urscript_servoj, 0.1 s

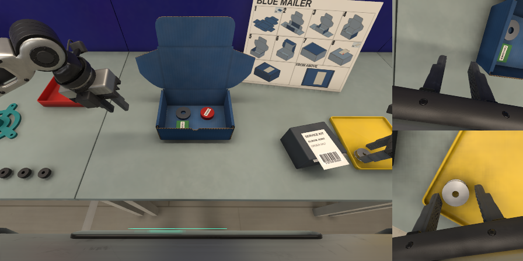R joints 43 90 -76 86 103 -52 -55, 333 -535 30, 12 13 -98, 71 -71 -1, 52. L joints 53 60 -57 120 71 -83 54, 416 219 147, 21 -17 -96, -1 -98 17, 35. Torso joints 484. Base. Head 0 57. Camera 110 0 503, 54 0 -84, 0 -100 0
servoj([0.7584, 1.5742, -1.3197, 1.5012, 1.7896, -0.9098, -0.9684]) # right
rq_move(134) # right
servoj([0.9262, 1.0510, -0.9885, 2.0940, 1.2402, -1.4567, 0.9403]) # left
rq_move(174) # left
set_torso([0.484])
set_base([0.000, 0.000, 0.0000])
set_head([0.0012, 1.0007])

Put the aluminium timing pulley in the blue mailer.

servoj([0.7474, 1.5595, -1.3266, 1.4884, 1.7882, -0.8909, -0.9713]) # right
